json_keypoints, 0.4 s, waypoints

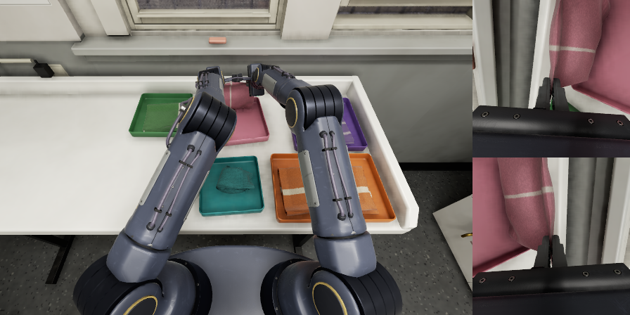R 810 -52 156, 71 21 -67, 67 9 74, 3. L 791 78 159, 74 0 -67, -66 -10 -74, 3. Base. Head 0 56. Camera 46 0 748, 55 0 -83, 0 -100 0
{"right": {"points": [724.1, -77.1, 236.6, 802.1, -53.0, 147.9, 817.5, -50.9, 165.0]}, "left": {"points": [701.4, 77.8, 239.4, 783.0, 76.9, 150.6, 798.6, 79.2, 168.0]}, "base": [0.0, 0.0, 0.000], "head": [0.001, 0.979]}

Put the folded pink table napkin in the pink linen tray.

{"right": {"points": [652.9, -86.9, 178.2, 713.8, -65.9, 76.4, 730.9, -63.6, 89.4]}, "left": {"points": [631.1, 67.6, 180.7, 695.1, 64.4, 78.6, 712.2, 66.8, 91.6]}, "base": [0.1, -0.2, 0.000], "head": [0.000, 0.979]}
